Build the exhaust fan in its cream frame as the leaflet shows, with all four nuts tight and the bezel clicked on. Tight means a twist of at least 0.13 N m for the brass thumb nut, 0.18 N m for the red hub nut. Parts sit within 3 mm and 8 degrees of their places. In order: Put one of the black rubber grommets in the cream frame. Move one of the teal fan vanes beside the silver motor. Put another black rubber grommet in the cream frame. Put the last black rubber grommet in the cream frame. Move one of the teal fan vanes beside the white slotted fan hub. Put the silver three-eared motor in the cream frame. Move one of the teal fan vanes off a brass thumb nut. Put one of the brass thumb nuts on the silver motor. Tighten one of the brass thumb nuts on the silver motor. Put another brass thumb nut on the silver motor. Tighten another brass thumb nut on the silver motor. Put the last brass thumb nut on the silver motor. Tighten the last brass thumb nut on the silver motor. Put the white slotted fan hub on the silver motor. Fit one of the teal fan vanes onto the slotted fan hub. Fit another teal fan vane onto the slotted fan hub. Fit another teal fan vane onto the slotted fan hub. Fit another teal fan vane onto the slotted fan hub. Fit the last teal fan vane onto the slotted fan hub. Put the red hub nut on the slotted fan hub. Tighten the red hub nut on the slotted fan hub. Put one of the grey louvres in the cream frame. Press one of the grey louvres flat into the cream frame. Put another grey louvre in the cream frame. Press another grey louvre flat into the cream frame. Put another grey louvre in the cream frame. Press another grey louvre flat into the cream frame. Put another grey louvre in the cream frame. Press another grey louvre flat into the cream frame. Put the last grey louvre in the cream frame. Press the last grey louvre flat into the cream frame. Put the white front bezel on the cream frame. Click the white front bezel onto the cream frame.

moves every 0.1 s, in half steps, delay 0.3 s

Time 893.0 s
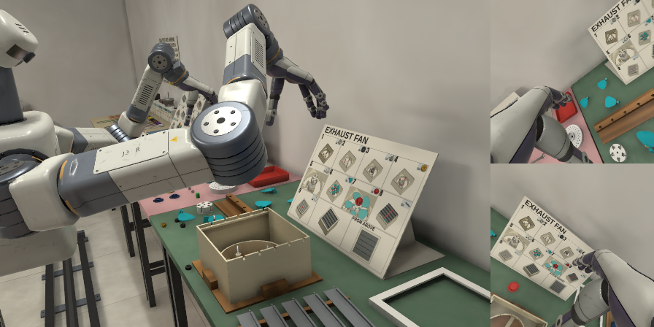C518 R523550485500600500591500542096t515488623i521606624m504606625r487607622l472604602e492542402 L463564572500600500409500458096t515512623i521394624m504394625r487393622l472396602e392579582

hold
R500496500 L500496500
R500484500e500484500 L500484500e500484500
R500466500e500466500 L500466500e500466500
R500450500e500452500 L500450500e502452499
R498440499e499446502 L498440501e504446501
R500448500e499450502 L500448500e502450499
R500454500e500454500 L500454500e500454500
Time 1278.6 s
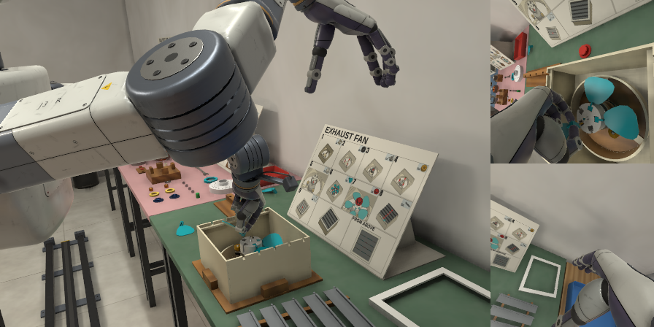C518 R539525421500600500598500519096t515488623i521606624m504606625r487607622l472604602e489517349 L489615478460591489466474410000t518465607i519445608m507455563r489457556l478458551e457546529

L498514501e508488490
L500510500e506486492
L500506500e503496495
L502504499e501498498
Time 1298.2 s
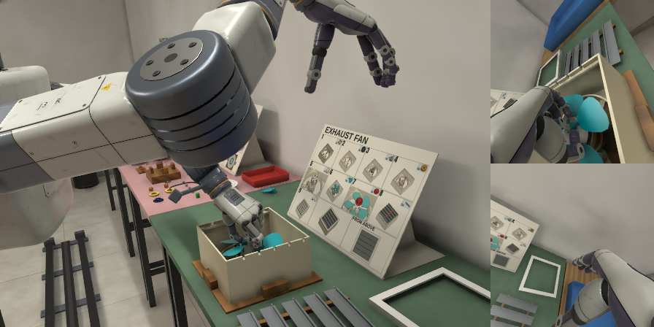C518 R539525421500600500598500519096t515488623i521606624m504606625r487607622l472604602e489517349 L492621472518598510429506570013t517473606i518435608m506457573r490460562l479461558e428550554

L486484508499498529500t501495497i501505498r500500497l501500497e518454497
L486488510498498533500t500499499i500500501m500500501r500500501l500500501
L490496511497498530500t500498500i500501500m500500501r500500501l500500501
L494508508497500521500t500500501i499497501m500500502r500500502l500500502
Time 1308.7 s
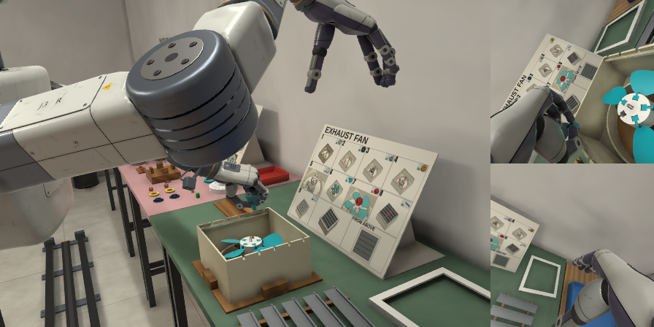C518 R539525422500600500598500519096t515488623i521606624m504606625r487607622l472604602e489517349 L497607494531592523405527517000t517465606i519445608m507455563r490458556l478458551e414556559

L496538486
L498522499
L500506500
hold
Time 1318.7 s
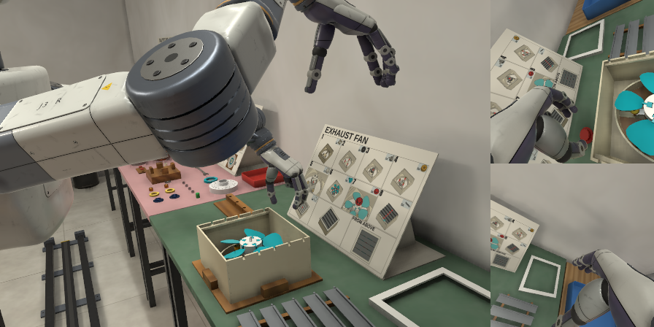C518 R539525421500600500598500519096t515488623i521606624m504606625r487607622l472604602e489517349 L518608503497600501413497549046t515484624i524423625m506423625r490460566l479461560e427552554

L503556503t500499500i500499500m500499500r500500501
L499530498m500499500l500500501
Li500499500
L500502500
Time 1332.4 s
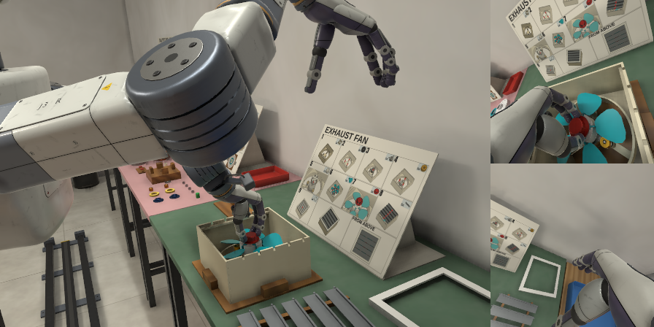C518 R539525421500600500598500519096t515488623i521606624m504606625r487607622l472604602e489517349 L493615476500600500435500424024t515474624i524435626m506435625r490460566l478461559e450556534

L499502498500514500500t501491498i499503498m500503498e496488509
L500500500500536500500t500491498i499504498m500504498r500500497l501500497
L502500501500568500500t500491498i499505499m500505498r500500497
L502500501500598500500t500489498i499506499l501500498e445460568
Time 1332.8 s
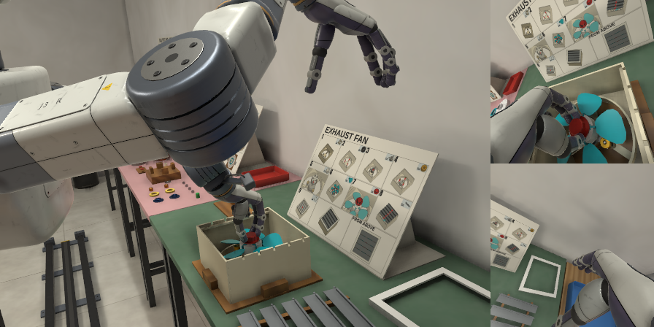C518 R539525421500600500598500519096t515488623i521606624m504606625r487607622l472604602e489517349 L493615476500600500435500424022t515473624i524437625m506437625r490460565l479461558e450556534

L500500500500616500500t500488497m500505498r500500497l501499498
L500500500500624500500t500486496m500505498r500500497l500499498e426448573
L500500500499620498500t500485496i499507498m499506498l500500498
L500502500498608499500r500499497l500500498e454446539
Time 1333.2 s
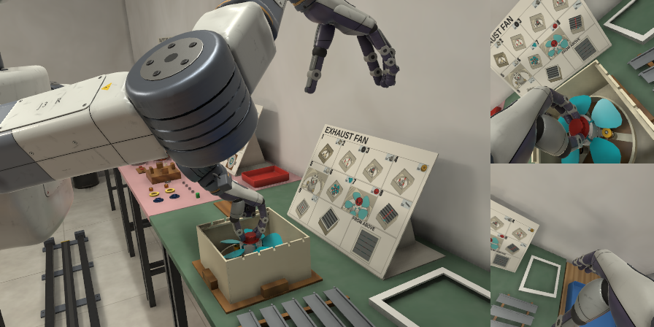C518 R539525421500600500598500519096t515488623i521606624m504606625r487607622l472604602e489517349 L494615476500600500407500464022t515474624i524438625m506438625r490460562l479461556e444551542

L500502500498598501500
L500500500498580501500e503434503
L500500500498564501500t501487497r500499499l500499499
L500500500500554500500
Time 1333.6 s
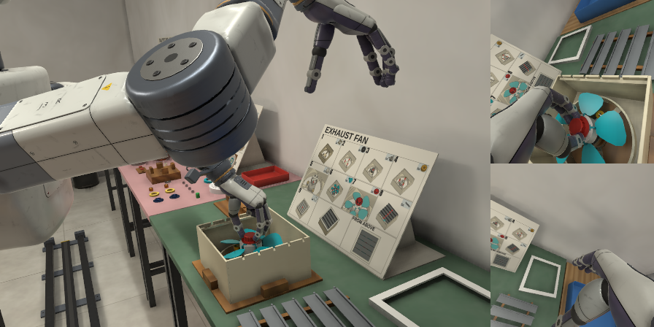C518 R539525422500600500598500519096t515488623i521606624m504606625r487607622l472604602e489517349 L494615476500600500408500540021t515473624i524437625m506437625r490460558l479460553e432541553

L502500501500552500500
L502500501500554500500r500499499l500499499e507502496
L502502501500558500500
L501502502500564500500
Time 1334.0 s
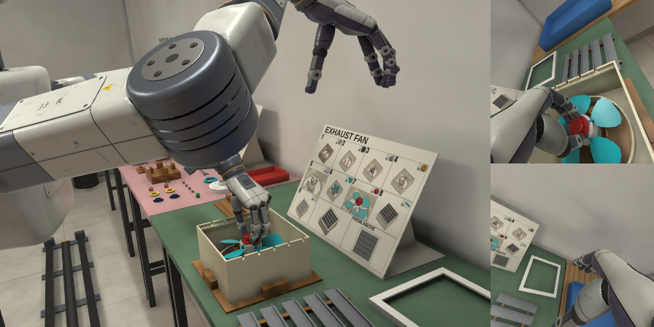C518 R539525421500600500598500519096t515488623i521606624m504606625r487607622l472604602e489517349 L494615476500600500434500575021t515473624i524437625m506437625r490459557l478459552e434529553

L500500500499566498500t499487497r499499499
L500502500500576500500
L500502500500598500500
L500502500500618500500e564528444
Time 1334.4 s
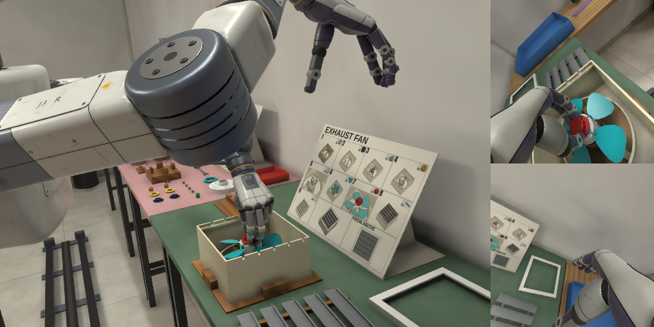C518 R539525421500600500598500519096t515488623i521606624m504606625r487607622l472604602e489517349 L494615476500600500468500595020t516472624i524436625m506438625r490458556l478458551e435533552

L500502500500626500500
L500502500502626499500t498487497
L498502501502626499500e571504415
L498502501502626499500
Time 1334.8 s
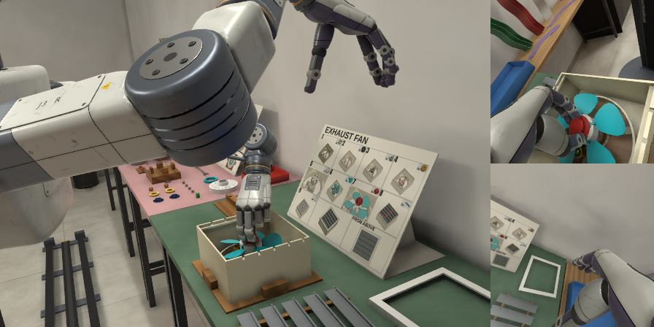C518 R539525422500600500598500519096t515488623i521606624m504606625r487607622l472604602e489517349 L494615475501600499534501594021t515472624i524437625m505438625r490457556l478458551e443541545

L501502502504628499500e562488412
L500502500504606501500
L501502502504562501500
L501502502
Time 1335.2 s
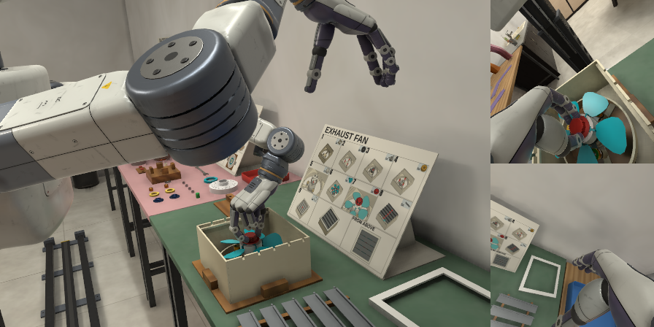C518 R539525422500600500598500519096t515488623i521606624m504606625r487607622l472604602e489517349 L493615475501600498593500537021t514473625i524437625m505438625r490457556l478458551e456542530

L501502502502504499500
hold
Lt500489497i499506498m500504498
L502502501500492500500t500496499i500502499m500502499
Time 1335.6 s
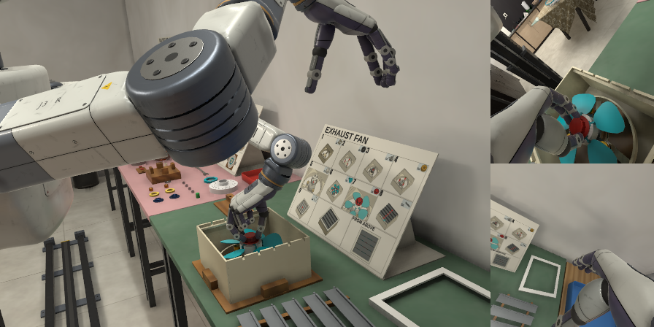C518 R539525421500600500598500519096t515488623i521606624m504606625r487607622l472604602e489517349 L493615475500600500600500500020t514472624i524437625m506438625r490457556l478458551e462540521

L502502501500480500500t500501500i500499500m500499500
L502502501500446500500t500503500i500497500m500497500e483504529
L500502500500412500500t500505500i500495500m500496500
L502502499500390500500t501506500i500492500m500493500r500502503l500501501e454506570
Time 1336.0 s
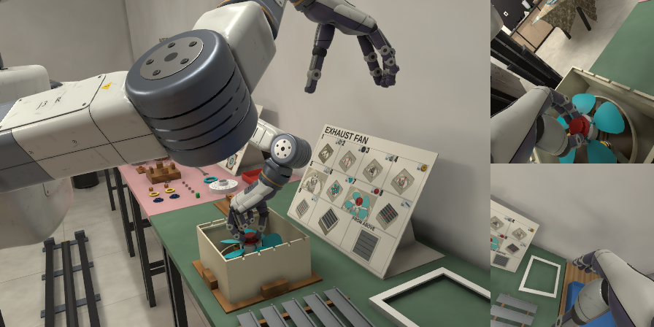C518 R539525421500600500598500519096t515488623i521606624m504606625r487607622l472604602e489517349 L493615475500600500600500503021t513473624i524436625m506437625r490457556l478458551e462541521

L502500501500384500500t501503500i499493500r500502506l501502505
L502500501499384498500t502500500i499497500m501494501r500501504l500501504e434496581
L500500500498382499500r500499505l500501503
L500498500498382499500i500501500m501500500r500500505l501502503e424484575
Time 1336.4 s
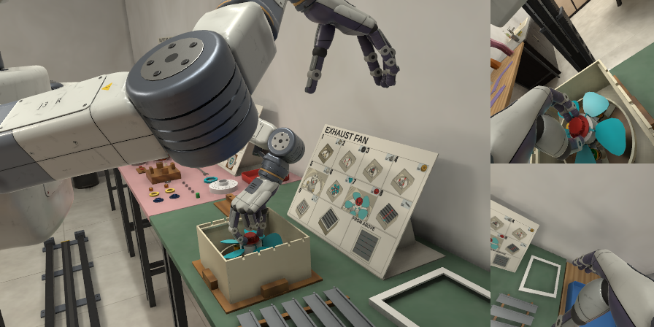C518 R539525422500600500598500519096t515488623i521606624m504606625r487607622l472604602e489517349 L494615475500600500582500558033t513478624i524430625m506432625r490459557l478459552e457542530

L501498502498384501500
L501496502498398499500r500501503l501501502e444468548
L500498500498412499500l500500501e464454530
L499498498499422498500l500499501
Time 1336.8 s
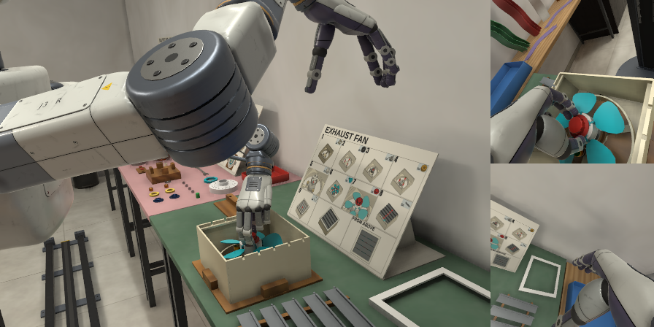C518 R539525422500600500598500519096t515488623i521606624m504606625r487607622l472604602e489517349 L494615476500600501517499599035t515477624i523429625m507428625r490459564l478461557e444541545

L499500498500432500500
L499498498498440501500l500499501e496462501
L498498501498446501500e493482504
L496500501498448501500
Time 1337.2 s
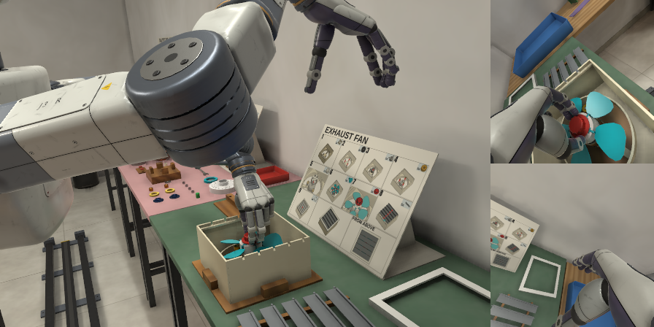C518 R539525422500600500598500519096t515488623i521606624m504606625r487607622l472604602e489517349 L494615476500600501459499591034t515477624i523429625m507428625r490460566l478462558e436532551

L498500501500444500500
L500502500500432500500
L502500499502422499500
L502500501499408498500
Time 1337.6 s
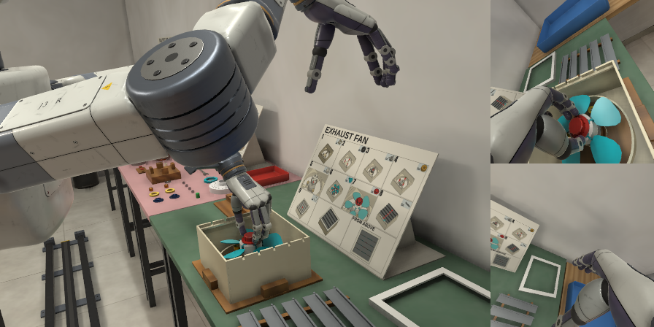C518 R539525422500600500598500519096t515488623i521606624m504606625r487607622l472604602e489517349 L493615476499600500429500571034t515477624i523429625m507428625r490460566l478461559e434528552

L502498501499396498500e532550473
L502500499500386500500
L502500499502384499500
L499502498502382501500e574548427
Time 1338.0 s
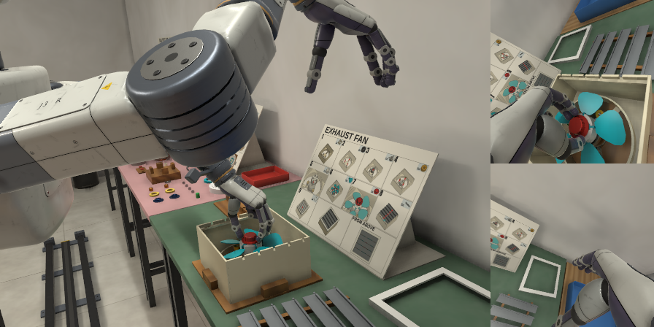C518 R539525422500600500598500519096t515488623i521606624m504606625r487607622l472604602e489517349 L493615476499600499403500523034t515477624i523429625m507428625r490460566l478461559e433539553

L498500499502382501500
L498500499502406501500
L498500499502448501500
Le512500484
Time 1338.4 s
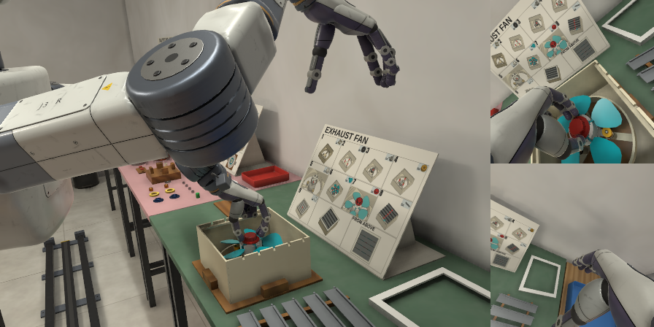C518 R539525421500600500598500519096t515488623i521606624m504606625r487607622l472604602e489517349 L494615476500600499415500448034t515477624i523429625m507428625r490460566l478461559e444548543

hold
hold
Lt500495500i500504500m500505500
hold
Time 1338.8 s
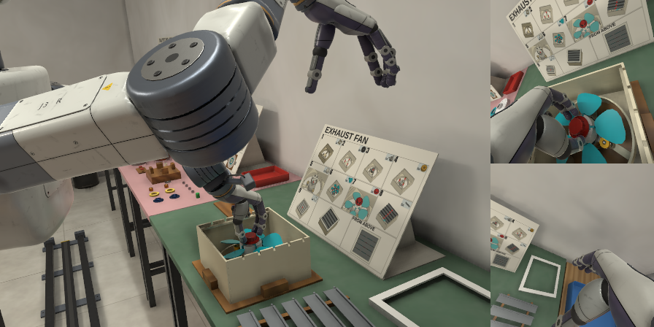C518 R539525421500600500598500519096t515488623i521606624m504606625r487607622l472604602e489517349 L494615476501600500436500423034t515477624i523429625m507428625r490460566l478461559e450554534

Lt500495500i500504500m500505500
Lt500501500i500504500
Lt500501500i500504500m499500500
Li500504500
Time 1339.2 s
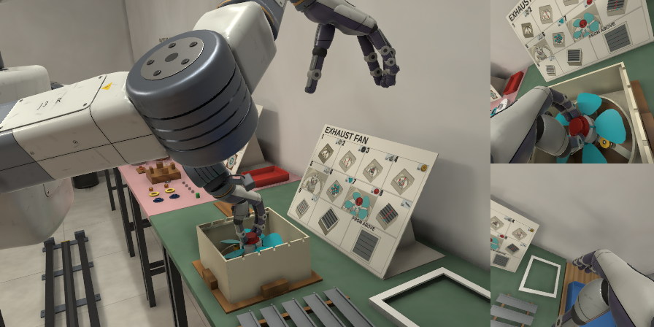C518 R539525421500600500598500519096t515488623i521606624m504606625r487607622l472604602e489517349 L493615476500600500436500423027t515474625i523432625m507432625r490460566l478461559e451553534

L500502500500504500500i500504500
L500502500500522500500t500497500i501500500m500501500
L500502500500548500500t500493499i500502500m500504499r500500499
L500502500500582500500t501488497i499504498m500506498r500500497l501500497e457468557
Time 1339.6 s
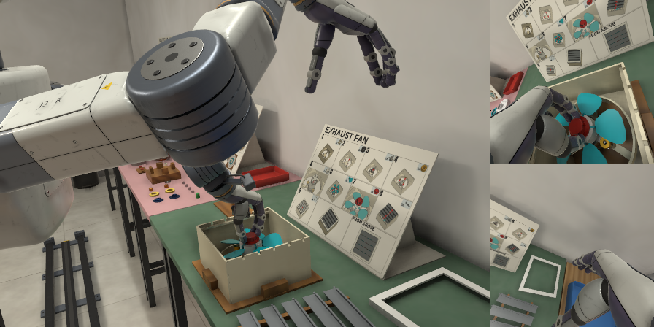C518 R539525422500600500598500519096t515488623i521606624m504606625r487607622l472604602e489517349 L494615476500600500436500424026t515475625i524436625m506432626r490460566l478461559e451553534

L500502500500608500500t501485496i499506498m500508497
L501502502500620500500r500500497e427448577
L501502502498624501500r500500497l501499498
L500500500498616501500l501499498
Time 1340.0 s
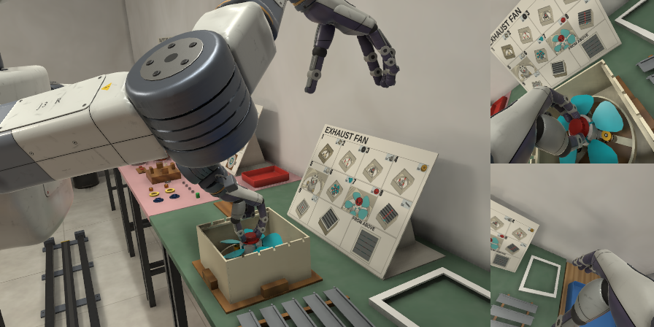C518 R539525421500600500598500519096t515488623i521606624m504606625r487607622l472604602e489517349 L494615476500600500412500453024t516474625i524437625m506433625r490460564l479461558e447550540

L500502500498606501500t499486496r500500497l501499498e464446530
L500502500498590501500r500499497l500500498
L501500502498570501500
L500500500498556501500r500499497l500500498e517440487
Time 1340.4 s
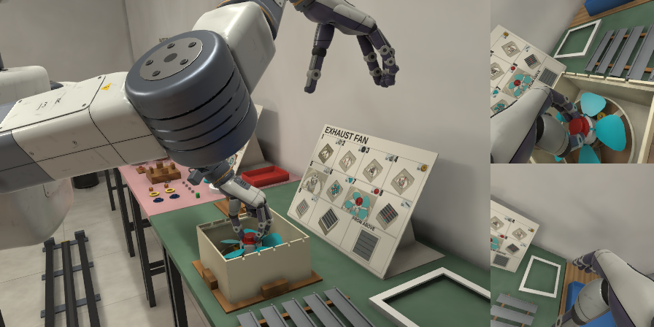C518 R539525421500600500598500519096t515488623i521606624m504606625r487607622l472604602e489517349 L494615476500600501405499531023t516473624i524437625m506432625r490460561l479460555e434540552

L501500502500548500500
L502500501500544500500
L503500503500544500500t500487497m500509497r500499499l500499499e505504497
L502502501500552500500e494554508
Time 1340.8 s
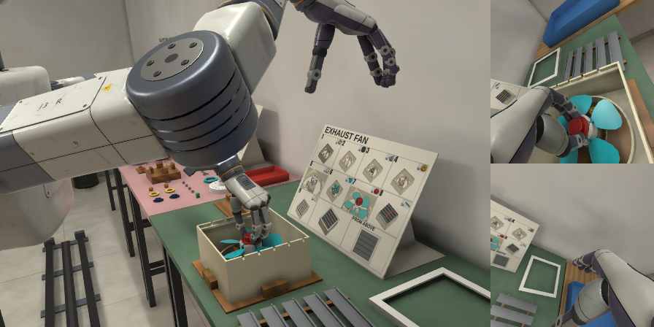C518 R539525421500600500598500519096t515488623i521606624m504606625r487607622l472604602e489517349 L494615475500600500429500571023t515473624i524437625m506432625r490459558l479460553e434529552

Re500498500 L502500501500560500500t500486496i499507498m500506498r500499499e488582511
L502500499500564500500e496586501
L502500499500570500500e506578490
L502502499500590500500
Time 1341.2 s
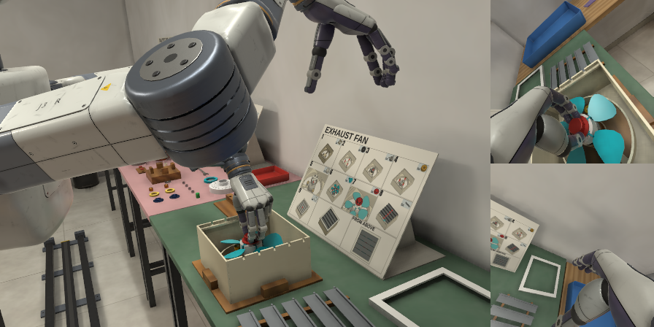C518 R539525421500600500598500519096t515488623i521606624m504606625r487607622l472604602e489517349 L494615475500600500456500590021t516472624i524437625m506436624r490458557l478459551e436528551

L500502500500610500500
L500502500500624500500e577520430
L499502498501626502500
L499502498502628501500
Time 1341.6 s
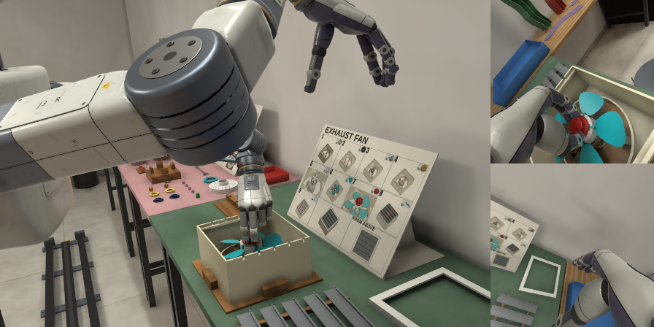C518 R539525422500600500598500519096t515488623i521606624m504606625r487607622l472604602e489517349 L494615475501600500508500600021t516472624i524437625m506436624r490458556l478459551e437543550

L499502498502626499500e576488410
L498502499502628499500
L500502500502616499500e553478424
L500502500502574501500
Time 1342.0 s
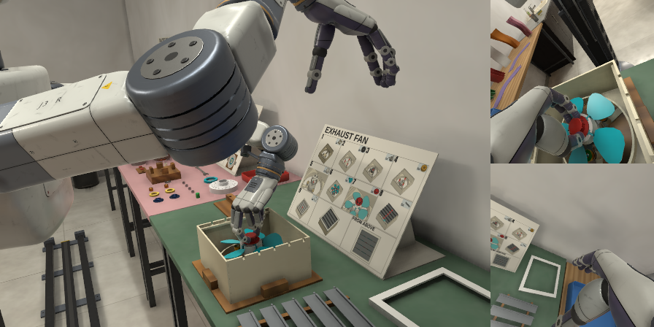C518 R539525422500600500598500519096t515488623i521606624m504606625r487607622l472604602e489517349 L494615475501600499580500561021t516472624i524437625m506436624r490458556l478459551e451546536

L500500500502532501500
hold
hold
Lm500504499r499499500l500499500
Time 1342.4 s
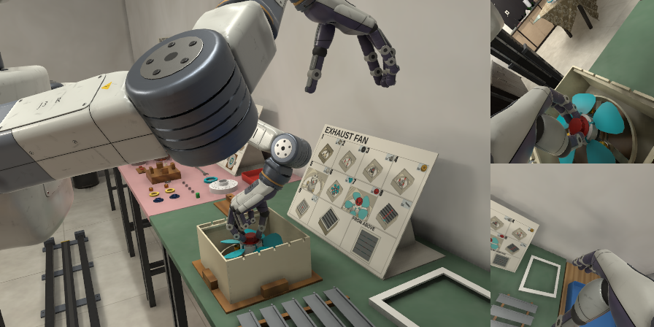C518 R539525421500600500598500519096t515488623i521606624m504606625r487607622l472604602e489517349 L493615475500600499600500501021t516472624i524437625m506436624r490458556l478459551e461542522

L499500498502492499500t500494498i499503499m500502499r500499500
L499500498502478499500t500501500i500499500m500500499r500501500l500501500
L500502500500442500500t500502500i500498500m500498500r500501500l500501500
L500502500499408498500t500504500i500496500m500496500e463512557
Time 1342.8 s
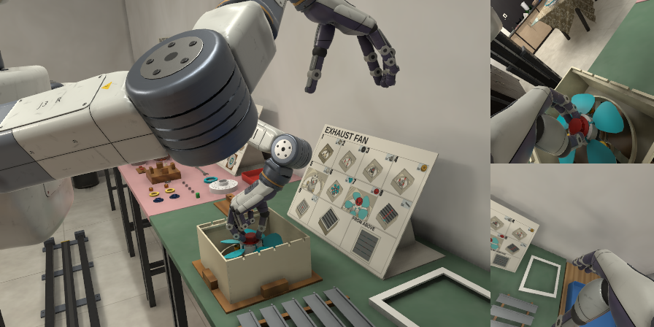C518 R539525422500600500598500519096t515488623i521606624m504606625r487607622l472604602e489517349 L493615476500600500600500500021t515472624i524437625m506436625r490458556l478458551e462542522

L501502502500388500500i500496500m500496500
L502500501500382500500m500497500e440500580
L502500501498384501500i500497500r500500502l501500501
L502500501498382499500m500498501
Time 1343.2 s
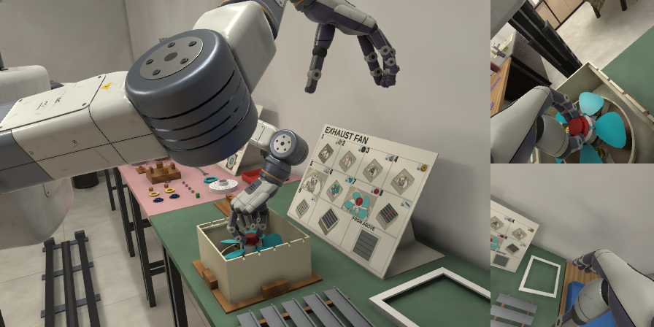C518 R539525421500600500598500519096t515488623i521606624m504606625r487607622l472604602e489517349 L493615475500600500590500543027t515476624i524435625m506433624r490458556l478459551e458544527

L500500500498382499500l501500501e424490573
L499500502499386498500r500500501l500500501
L500498500498400499500i500499500r500501503l500500502e444468548
L500498500498412499500r500501504l500500503e461458533
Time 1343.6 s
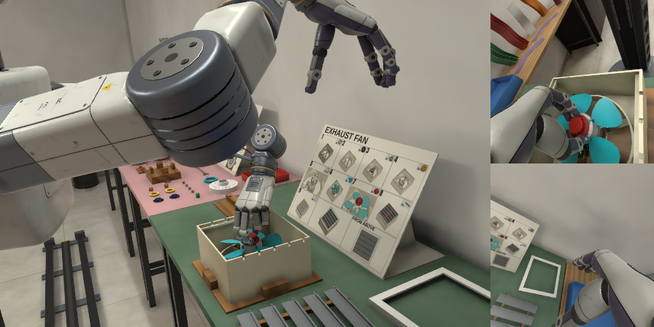C518 R539525421500600500598500519096t515488623i521606624m504606625r487607622l472604602e489517349 L494615475500600500533500594032t515477624i524431625m506431624r490459558l478459552e446545542

L500498500499422498500r500501504l500500503
L500500500500432500500r500500504e492448508
L498500499498440501500r500500502l500500502e500452500
L498498501498444501500r500500502
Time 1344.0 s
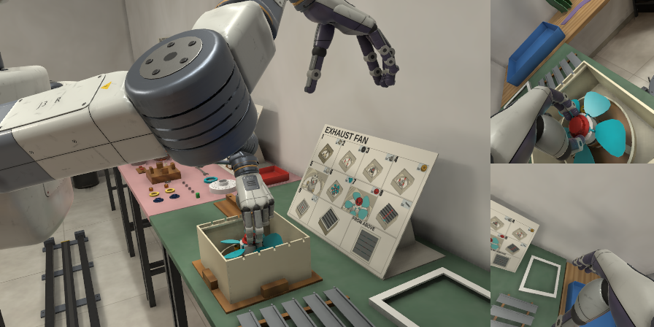C518 R539525422500600500598500519096t515488623i521606624m504606625r487607622l472604602e489517349 L494615476500600500469500595033t515477624i524430625m506430625r490460561l478459555e435539552

L498500499500444500500r500500502
L500500500500436500500l500500501
L501502502500426500500
L501500502500418500500l501502502
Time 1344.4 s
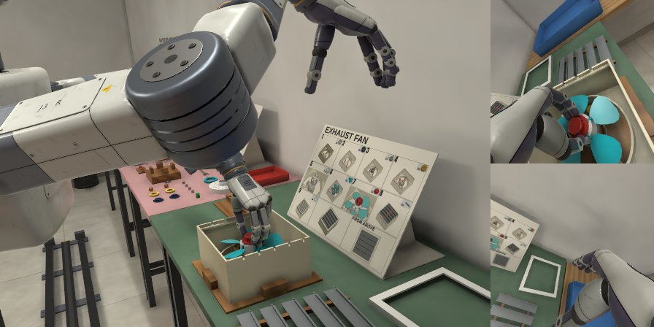C518 R539525421500600500598500519096t515488623i521606624m504606625r487607622l472604602e489517349 L494615476500600500433500575033t515477624i524430625m506430625r490460565l478459557e434530553

L502498501500404500500e518554483
L502500499500394500500
L502500499500384500500e562548445
L499502498502384499500
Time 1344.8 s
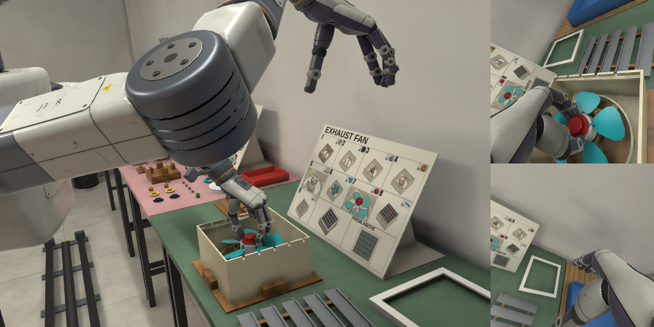C518 R539525422500600500598500519096t515488623i521606624m504606625r487607622l472604602e489517349 L493615476499600500406499534033t515477624i524430625m506429625r490460566l478460559e432539554

L499500498502382499500e576542420
L498502499502388501500
L498500501502422501500
L498502499502464501500
